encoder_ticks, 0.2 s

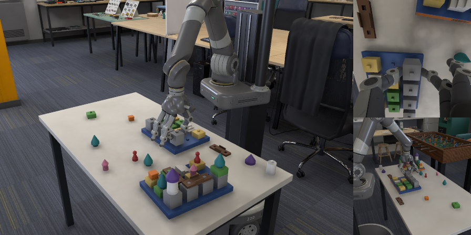R joints -29 24 12 112 -20 53 14, 444 314 81, 0 0 -100, 96 29 0, 38, tips 0 -33 175, 30 94 177, 0 28 178, -30 95 176. Torso joints 630. Base. Camera 854 1399 684, -32 -85 -42, -94 35 0
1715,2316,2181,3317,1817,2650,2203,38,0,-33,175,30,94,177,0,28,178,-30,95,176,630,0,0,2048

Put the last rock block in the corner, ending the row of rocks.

1717,2315,2181,3319,1817,2649,2201,23,0,-19,172,30,94,177,0,9,171,-30,95,176,630,0,0,2048
